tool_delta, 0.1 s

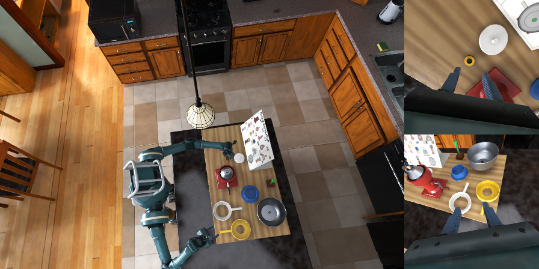R -30 1681 37, 59 71 39, 55 1 -84, 49. L 92 1851 621, 5 100 1, 58 -2 -82, 51. Base. Camera 2900, -6 91 40, 100 7 0

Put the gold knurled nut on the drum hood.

R500500500 L504494511503495494503 B500500500
